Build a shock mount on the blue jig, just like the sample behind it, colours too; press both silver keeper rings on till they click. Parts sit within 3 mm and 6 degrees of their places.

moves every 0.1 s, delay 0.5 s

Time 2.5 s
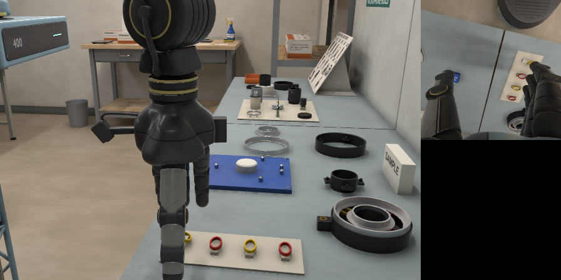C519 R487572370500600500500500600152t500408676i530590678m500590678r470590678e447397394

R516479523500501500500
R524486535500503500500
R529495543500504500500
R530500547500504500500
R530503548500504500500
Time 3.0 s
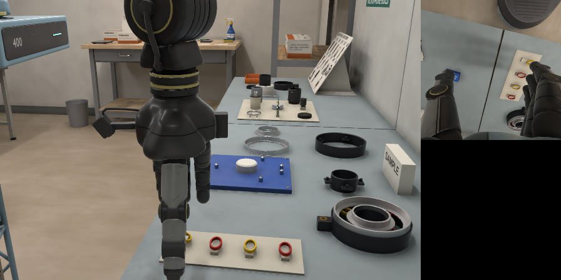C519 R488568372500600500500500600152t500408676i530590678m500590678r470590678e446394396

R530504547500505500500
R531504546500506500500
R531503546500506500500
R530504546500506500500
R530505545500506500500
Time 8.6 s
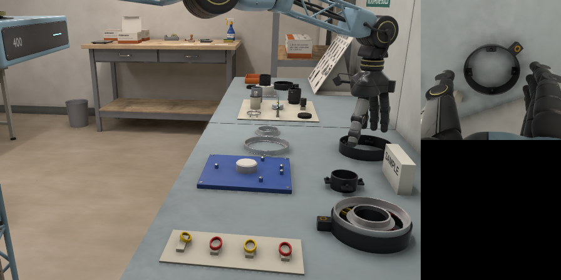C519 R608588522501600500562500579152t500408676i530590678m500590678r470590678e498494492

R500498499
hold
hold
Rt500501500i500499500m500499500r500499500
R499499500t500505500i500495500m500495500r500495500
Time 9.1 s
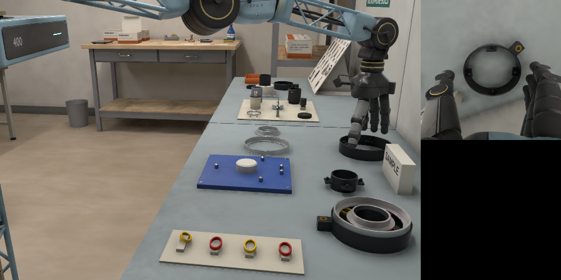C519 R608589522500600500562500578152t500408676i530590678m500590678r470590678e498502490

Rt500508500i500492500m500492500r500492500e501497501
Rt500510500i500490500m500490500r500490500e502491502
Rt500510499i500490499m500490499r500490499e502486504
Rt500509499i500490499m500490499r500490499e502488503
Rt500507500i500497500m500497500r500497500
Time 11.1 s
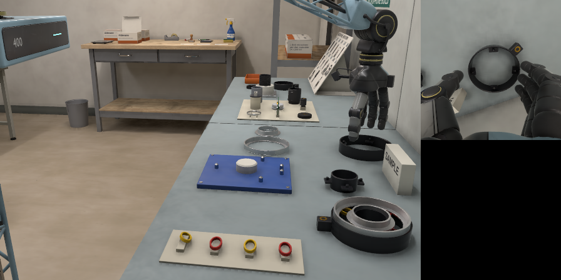C519 R606583521500600500563500578121t500427676i530571678m500571678r470571678e499477492

R467496486500521500500
R461496483500526500500
R456497480500532501500
R452499477500538501500
R451500476500543501500
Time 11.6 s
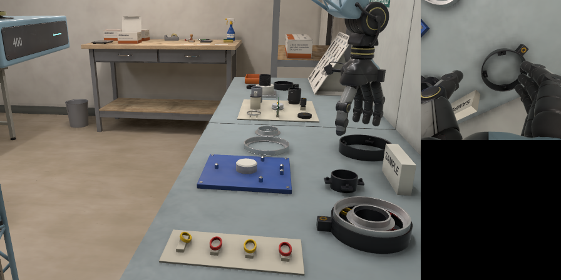C519 R596579517500600500574500567121t500427676i530571678m500571678r470571678e496453493

R450500477500545501500
R449500478499545501500e478472517
R449499478499544501500e478475517
R449499478500541501500e480477512
R448500477500537501500
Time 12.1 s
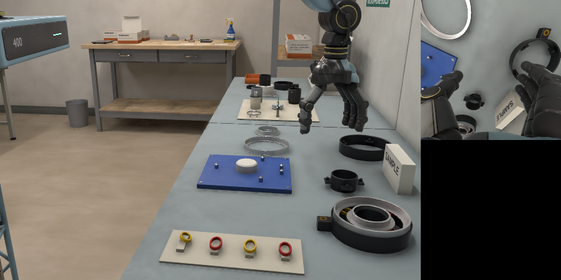C519 R573578507501600500599499513121t500427676i530571678m500571678r470571678e486429496

R449501476500532501500
R450503477500526501500
R455509479500516501500
R462515483499506502500
R477517491
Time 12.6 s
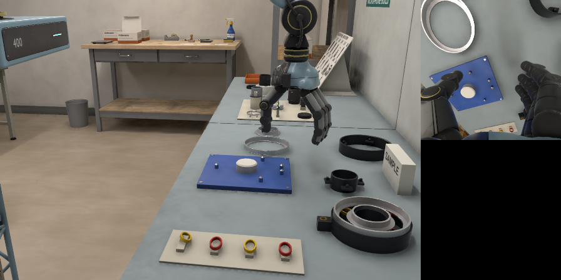C519 R545578494501600500577499436121t500427676i530571678m500571678r470571678e475415502

R490516497500500501500
R498511500
hold
R500501500
hold
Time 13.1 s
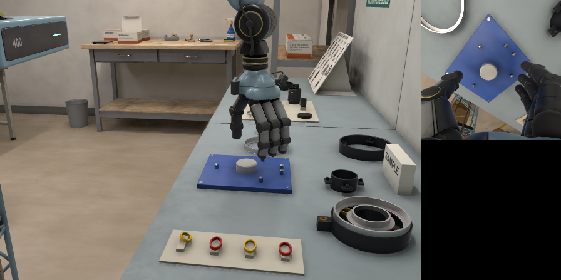C519 R522583484500600500551500414121t500427676i530571678m500571678r470571678e473410497

hold
R500500500
hold
B508500500
B522500500
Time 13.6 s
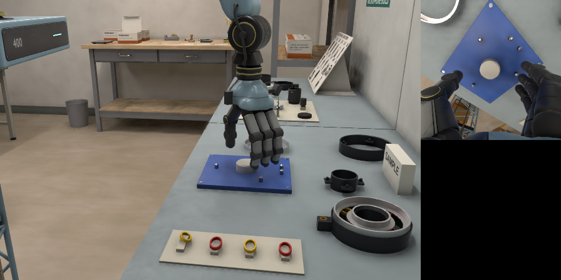C519 R520586484500600500551500414121t500427676i530571678m500571678r470571678e475412496

B531500500
B530500500
B518500500
hold
hold
hold
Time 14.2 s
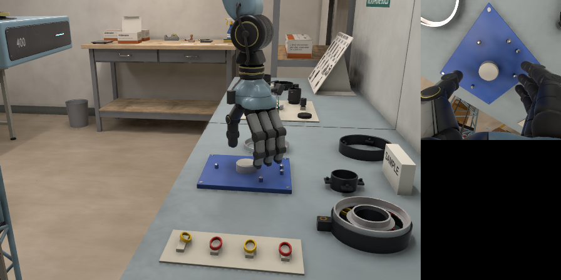C519 R526586484500600500551500414121t500427676i530571678m500571678r470571678e483412496

hold
hold
hold
R504489502t500497500i500503500m500503500r500503500
R512479506500498500500t500494500i500506500m500506500r500506500
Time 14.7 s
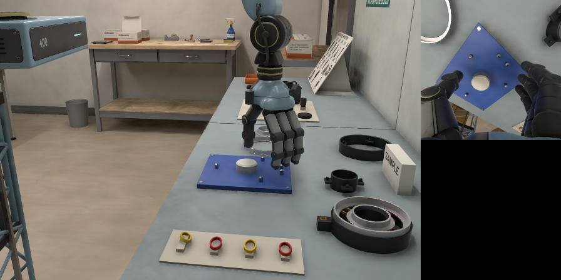C519 R532586484500600500551500414121t500427676i530571678m500571678r470571678e487412496

R525477513500492499500t500491500i500509500m500509500r500509500
R537483520500487500500t500491500i500510499m500510499r500510499
R543491520500484500500t500489500i500511500m500511500r500511500
R541497520500481500500t500491501i500510500m500510500r500510500
R537499518500480500500t500494500
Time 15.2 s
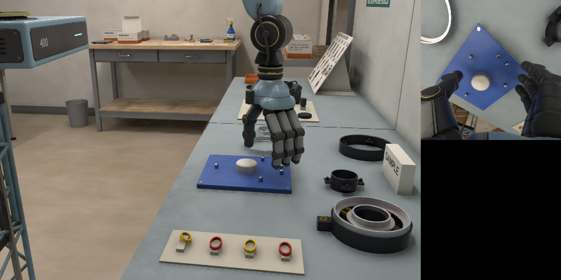C519 R535582485500600500552500415127t500424676i530574679m500574679r470574679e485409498

R535500518500481500500t500496500i500502500m500502500r500502500
R532501517500481499500
R531500515500481499500
R531500514500481499500
R531500515501481500500
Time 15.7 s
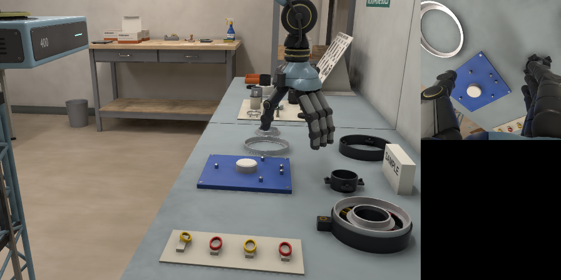C519 R554577494499600500573500432152t500410676i530590678m500590678r470590678e488415502

R532501516501482500500
R534501517500482499500
R536501518500481499500
R539501519501481499500
R543503520501483499500
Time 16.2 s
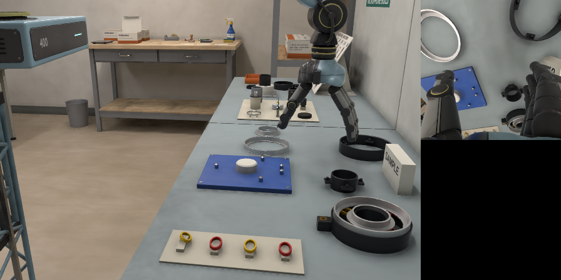C519 R573578503499600500594501466152t500407676i530590678m500590678r470590678e494424501

R544505521500485499500
R540510521500489499500
R536514518
R525516512501499499500
R512516506
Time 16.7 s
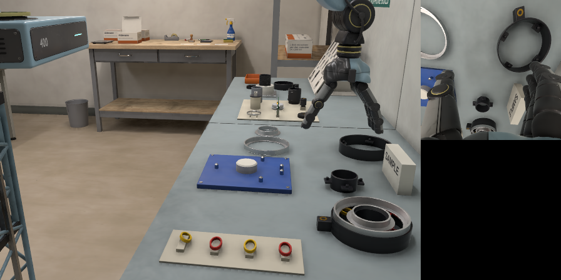C519 R591578512499600500600501497152t500407676i530590678m500590678r470590678e502440499

R504511503
R501504501
hold
hold
R498504500
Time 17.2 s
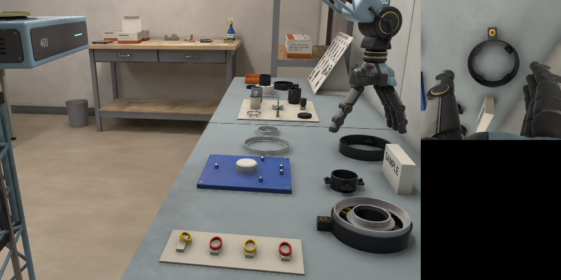C519 R609584521499600500599501511152t500407676i530590678m500590678r470590678e508465498

R497508501
R498512501
R500513500t500502500i500498500m500498500r500498500
R500512499i500499500m500499500r500499500
R499510500t500507502i500497501m500497501r500497501
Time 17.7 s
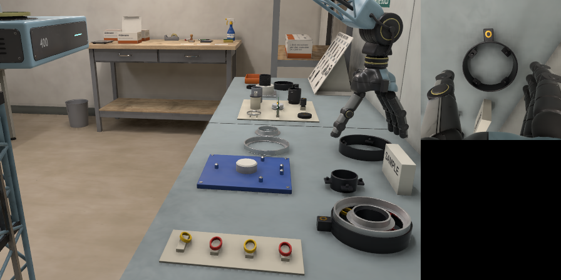C519 R610587521500600500599500511152t500407676i530590678m500590678r470590678e508466498

R499507500t500501500i500498500m500498500r500498500
R499504500t500503501
R500502500t500509503i500495501m500495501r500495501
Rt500500498i500499499m500499499r500499499
R500501500t500502498i500497499m500496499r500496499
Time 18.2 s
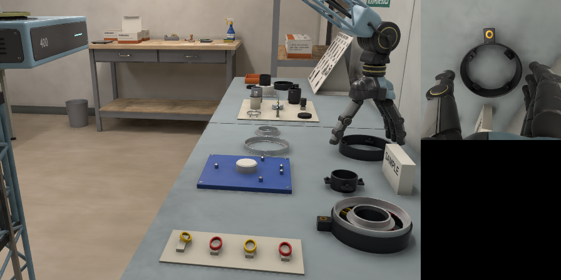C519 R609593522500600500599500511152t500410677i530589678m500589678r470589678e509470498

Rt500503497i500495499m500495499r500495499
R500501499t500507499i500491500m500492500r500492500
Rt500509500i500490500m500490500r500490500
Rt500497500i500496500m500501500r500495500
Ri500501500m500501501r500496500
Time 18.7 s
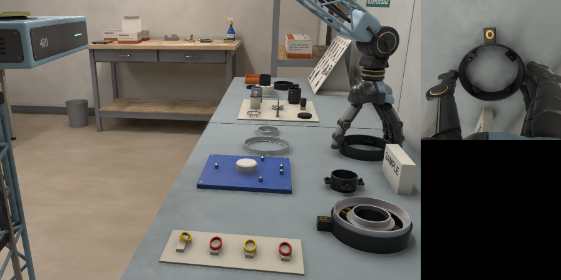C519 R609595522500600500599500511145t500415678i530584679m500584679r470584679e509472498

Rt500509503i500497501m500494502r500498501
Rt500519504i500491502m500488502r500493502
R500498500t500526504i500488502m500485502r500489502
R498489500t500523503i500489501m500485502r500488501
R494479498500501500500t500524503i500488501m500484502r500487501e496475505
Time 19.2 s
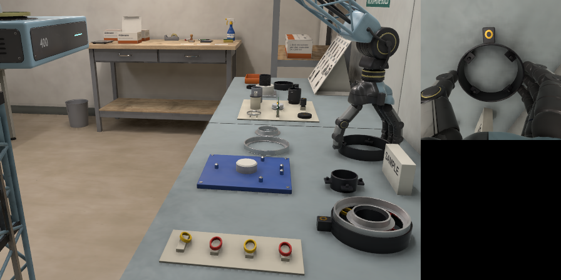C519 R609595522500600500599500511142t500416676i530575678m500581678r470574678e509472498

R484475493500506500500e491459508
R474478489500511500500e488450507
R466483486500517500500
R460489482500523501500
R454493481500529501500
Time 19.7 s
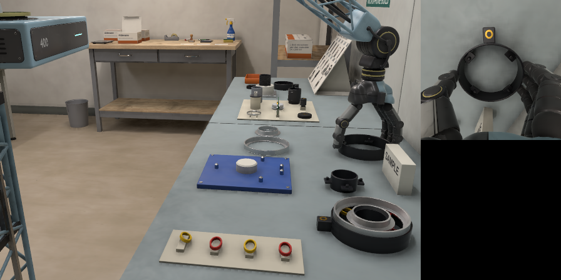C519 R608592522500600500599500510136t500419677i530573679m500578678r470573679e508466499

R452495481499534501500
R451495480499537501500
R452495480500540501500
R452495479500541501500
R452495478500541501500
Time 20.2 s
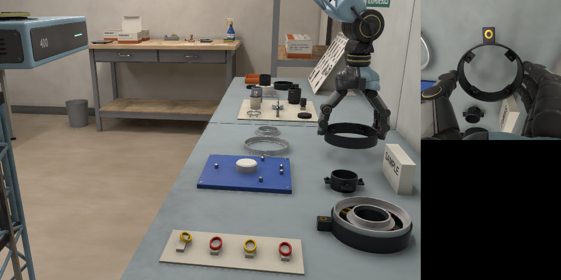C519 R592583514501600501598499479135t500419676i530572679m500578678r470572678e500440503

R452496479500540501500e479478514
R453496479500539501500e481481513
R453497479499536501500e483481508
R453497479499533501500e484482503
R452499479500528501500e487483499
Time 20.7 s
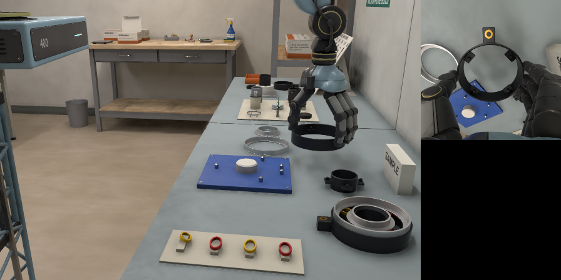C519 R562581502501600501552500415135t500419676i530572679m500578678r470572678e489422508

R451501480500523501500
R455506482500515501500
R463511485
R475514490499501501500
R488514496
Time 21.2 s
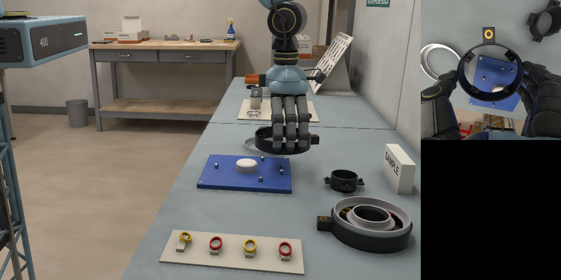C519 R539579492501600500494500400135t500419676i530572679m500578678r470572678e480411511

R496512500
R500507499
hold
hold
hold
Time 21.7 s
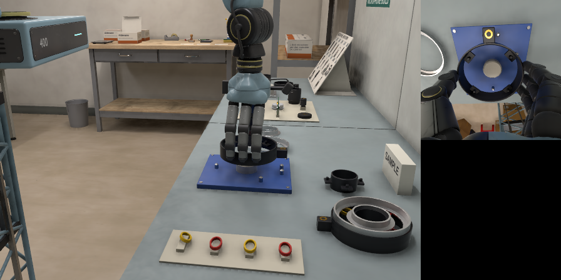C519 R520584485500600500475500403135t500419676i530572679m500578678r470572678e481408504

R500500500
hold
R501501499
R503502499501499500500
R503504499
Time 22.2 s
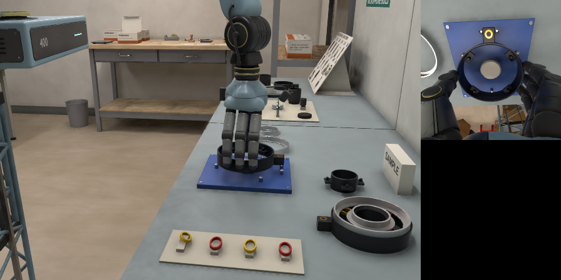C519 R520587485500600500475500403135t500419676i530572679m500578678r470572678e482409504

R501506499
R500506500
R500506500
R500505499
R499505500
R499504500
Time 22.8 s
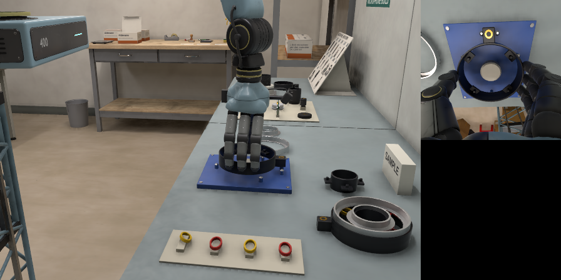C519 R521589484500600500476500403135t500419676i530572679m500578678r470572678e484411502

R500503500
hold
R500501500
hold
hold
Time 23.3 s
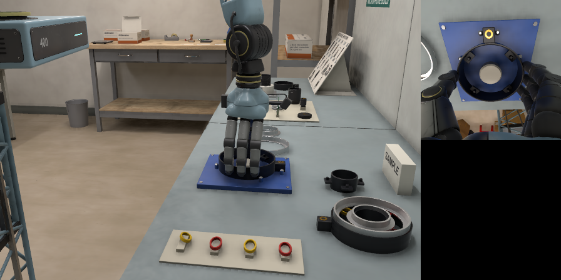C519 R520592484500600500476500403135t500419676i530573678m500578678r470572678e487413501

Rt500519503i500494501m500483503r500494501
Rt500514503i500499501m500488503r500498501
Rt500505503i500516498m500497503r500516498
Rt500494501i500535490m500501502r500536490
Rt500490500i500544481m500505501r500542484
Ri500528486m500505500
Rt500496500i500515490m500509499r500516489
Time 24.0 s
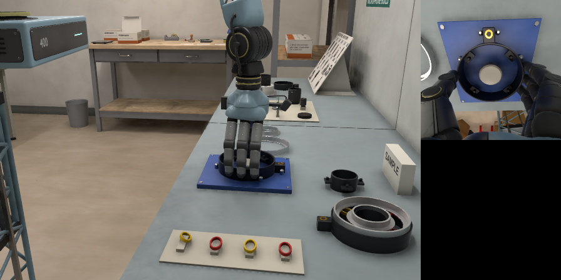C519 R520592484500600500476500403136t500419676i530574678m500578678r470573678e487413501

Rt500496499i500509493m500506499r500507494
Rr500506495
R500498499i500503497
R500489499
R499480497t500501500m500499500
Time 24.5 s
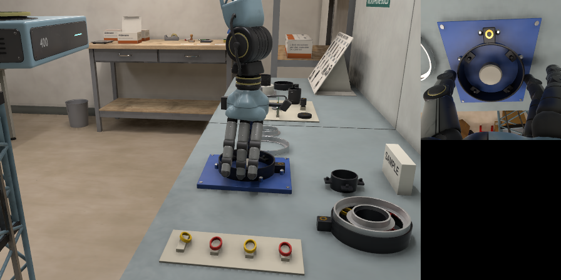C519 R520592484500600500476500403152t500410677i530620661m500589679r470620661e487413501

R493478488500498500500t500505500m500495500
R488483476500496500500t500508500m500492500
R487488469500495500500t500510499m500490499
R487492467500494501500t500510499m500490499
R485496467500492501500t500509499m500490499
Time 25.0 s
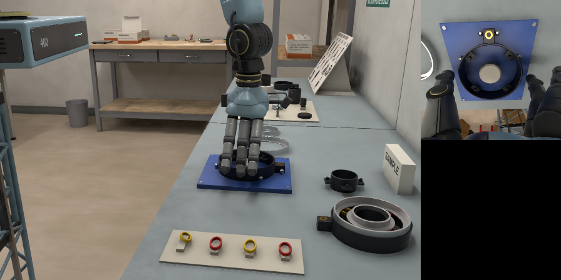C519 R520586483500600500477501403152t500408676i530624657m500589678r470624658e484410501

R485498465500490500500t500507500m500490500
R484500464500490500500t500506500m500490500
R484501464500489500500t500507500m500490500
R485501466500488500500t500507499m500489500
R485501465500488501500t500508499m500489500
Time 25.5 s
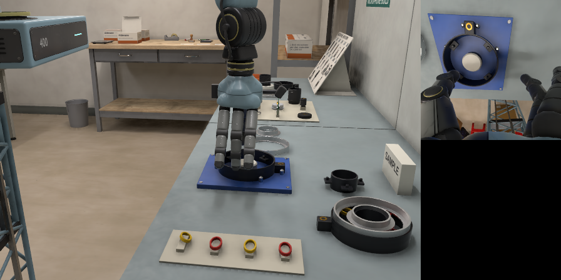C519 R513582468500600500487500401129t500422676i530624657m500574678r470623658e484402485

R484502464500488501500t500508500m500489501
R483503465500488500500t500508500m500489500
R484503464500489500500t500509500m500488495
R484503463500490500500t500509500m500488490
R484503465500490500500t500509500m500489486
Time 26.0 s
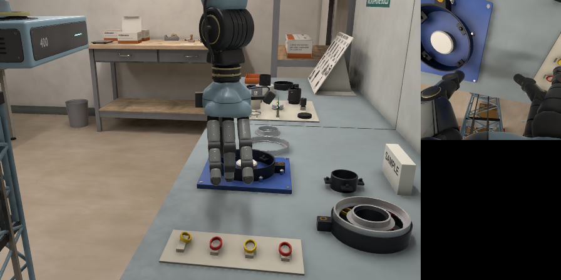C519 R505582449500600500509500400103t500432676i530624657m500558678r470623658e486399459

R484503464500490500500t500509500m500491487
R484504464500492500500t500509497m500491492
R485505464500494500500t500510492m500497497
R486508468500496500500t500511487m500497499
R487510472500498500500t500511485m500496500
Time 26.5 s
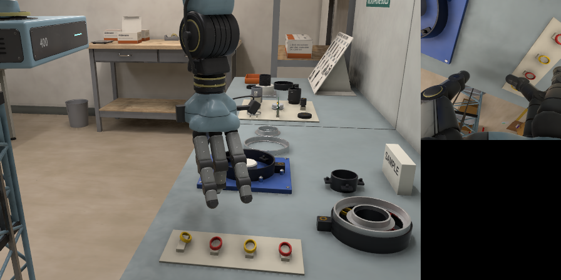C519 R495584428500600500532500405068t500445676i530624657m500537666r470623658e483399435

R490512478500499500500t500510489
R493513483t500509495
R496512490t500501503i500500501m500497499r500501499
R498510496t500500503i500496504m500491496r500498501
R499506499t500496500i500500501m500501500r500501499
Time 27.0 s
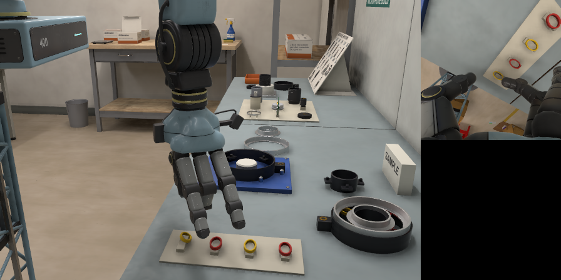C519 R487588411500600500540500409043t500463661i530625657m500529660r470623658e479403414

R500503500t500501498i500501499m500503501
Rt500504498
Rr500505496
Ri500503497
Rr500502498
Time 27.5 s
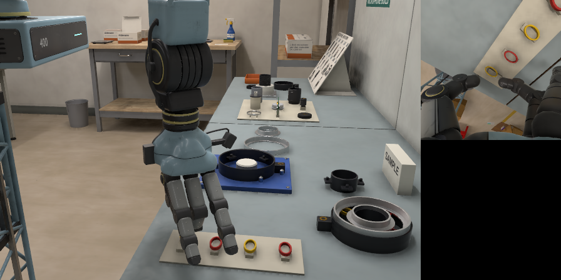C519 R486593407500600500541500409036t500466659i530624658m500525659r470620661e480408406

hold
R501504500
R502507499500501500500
R501510499
R500511500
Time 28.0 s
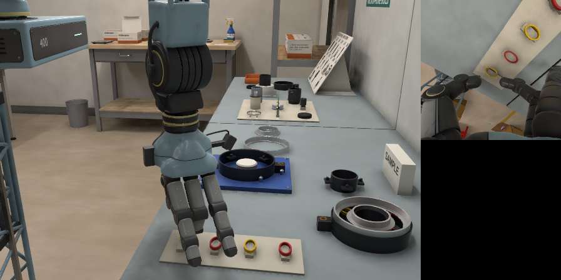C519 R486593407500600500540500409034t500470658i530622660m500527660r470625657e480408406

R500510500
R500508500
R500505500
R500503500t500502500i500503497m500499500
R500502500t500505500m500495500
